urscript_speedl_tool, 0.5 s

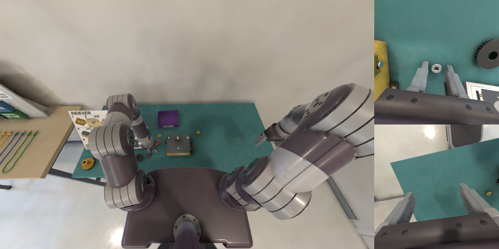R 391 565 255, 0 100 0, -100 0 0, 94. L -244 851 331, 0 100 0, -100 0 -3, 36. Base. Head 0 57. Camera 870, 0 84 54, 100 0 0

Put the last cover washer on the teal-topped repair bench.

speedl(in_tool([-0.001, 0.001, 0.000, 0.00, 0.00, 0.00]), a=5) # right
rq_move(0) # right
speedl(in_tool([-0.016, -0.052, -0.123, 0.00, 0.00, 0.00]), a=5) # left
rq_move(158) # left
set_base([0.000, 0.000, 0.000])
set_head([0.00, 0.00])
